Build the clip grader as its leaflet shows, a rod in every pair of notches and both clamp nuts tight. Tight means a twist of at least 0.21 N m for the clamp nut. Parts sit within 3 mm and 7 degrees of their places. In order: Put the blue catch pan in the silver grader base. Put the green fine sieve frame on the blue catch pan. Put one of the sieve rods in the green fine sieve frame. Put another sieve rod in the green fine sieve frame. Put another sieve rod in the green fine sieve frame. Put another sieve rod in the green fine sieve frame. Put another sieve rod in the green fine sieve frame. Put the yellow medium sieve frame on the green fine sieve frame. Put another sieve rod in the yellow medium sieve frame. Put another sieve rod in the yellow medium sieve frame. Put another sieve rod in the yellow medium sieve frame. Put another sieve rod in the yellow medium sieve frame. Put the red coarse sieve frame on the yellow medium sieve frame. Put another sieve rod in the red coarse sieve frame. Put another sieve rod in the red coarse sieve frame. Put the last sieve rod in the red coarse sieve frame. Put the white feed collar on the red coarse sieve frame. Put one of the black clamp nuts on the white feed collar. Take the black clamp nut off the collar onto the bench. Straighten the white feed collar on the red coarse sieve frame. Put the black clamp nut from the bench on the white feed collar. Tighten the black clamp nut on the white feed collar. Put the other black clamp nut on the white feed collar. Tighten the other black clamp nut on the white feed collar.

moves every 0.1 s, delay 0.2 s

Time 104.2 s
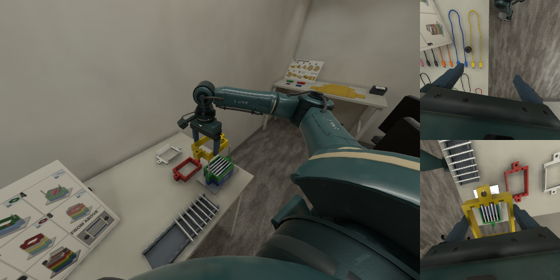C538 R504592361501600499426501567091e576543338 L391592183500600501558501419110e437542125 E464537

R512515503
R503509501
hold
hold
hold
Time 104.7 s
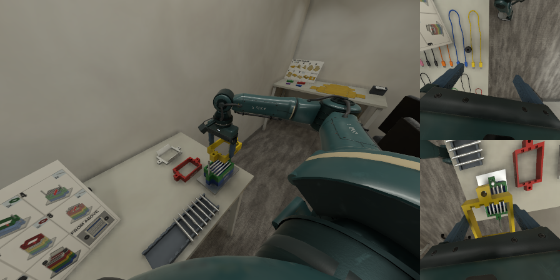C538 R511598363501600499426502567091e582544335 L391592183499600501558501419110e437542125 E464537

R500500500
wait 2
R495502502
R491504505
R489505505
R489504504
R494503502
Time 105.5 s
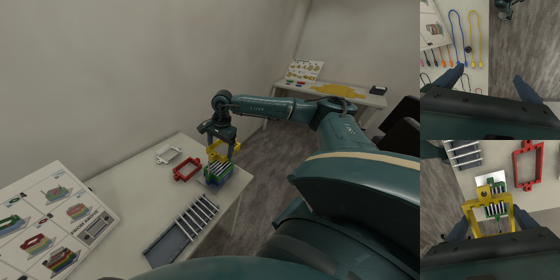C538 R508600365501600499426502567091e579545337 L391592183499600501558501419110e437542125 E464537

R498504500
R499504499500501500500
R498504498
R498504499
R499504500
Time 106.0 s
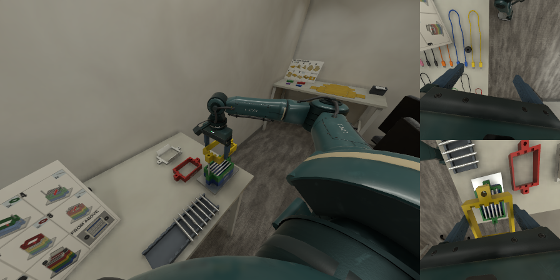C538 R506602365501600499427502568091e577545338 L391592183499600501558501419110e437542125 E464537

hold
hold
R501503500
R502501499
hold
R502502499
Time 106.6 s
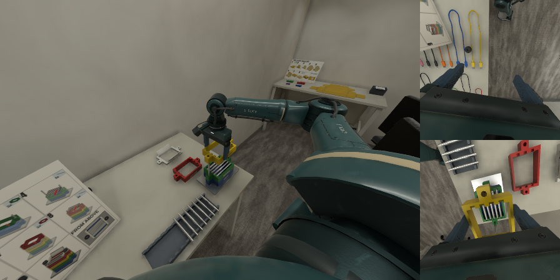C538 R506602365501600499427501568091e577546338 L391592183499600501558501419110e437542125 E464537

R501503500
R501504500
R501505500
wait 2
R501502500
R502500501
hold
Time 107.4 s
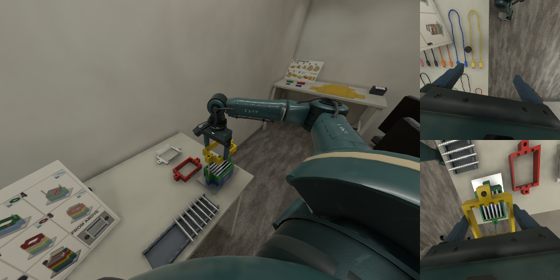C538 R506602365501600499426501568091e577546338 L391592183499600501558501419110e437542125 E464537

R500500501
R500501500
R500503500
hold
hold
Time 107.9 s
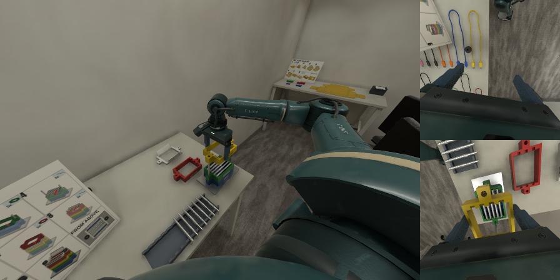C538 R507603365501600499427502568091e577546337 L391592183499600501558501419110e437542125 E464537

hold
R499507499
R499517498
R500526499500501500500
R500531499
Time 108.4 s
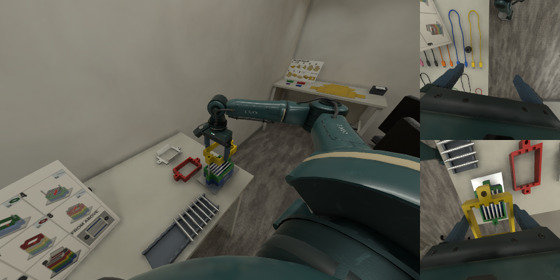C538 R506605365501600499427502568092e577547338 L391592183499600501558501419110e437542125 E464537

R500531498
R500528497
R499521498
R499513498
R499506498
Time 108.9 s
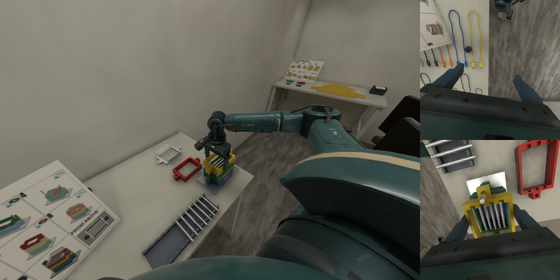C538 R506621365502600500426501568091e576552337 L391592182499600501558501419110e437542125 E464537

hold
hold
R500501497499500501519
hold
R500500499
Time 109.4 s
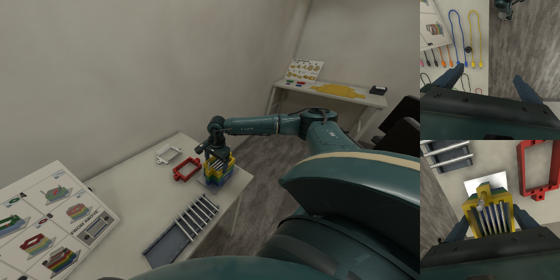C538 R506623364501600499427501568095e576552338 L391592183499600501558501419110e437542125 E464537

hold
R500499501
R499494501e500494501
R499488500
R500487500
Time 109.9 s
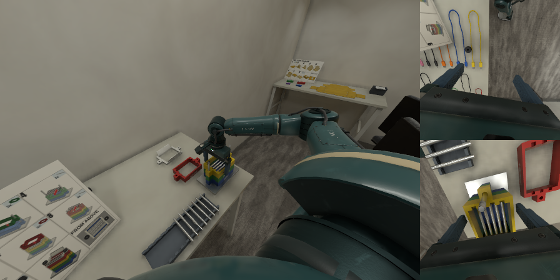C538 R506622364501600499427501568110e576551338 L391592183499600501558501419110e437542125 E464537

R501490500
R500495500
hold
hold
hold
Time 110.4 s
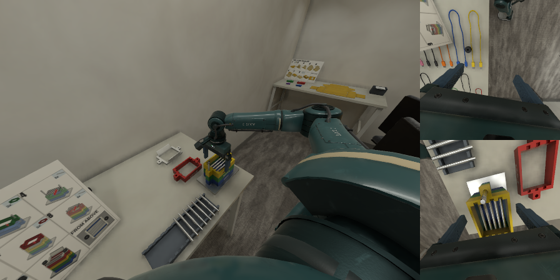C538 R506618364501600499427501568110e577550338 L391592183499600501558501419110e437542125 E464537

R501489499500500500460
R501477498500498500460
R500464495500489500460
R498459490500480499460
R490464477500476499460
R482477466500475500460
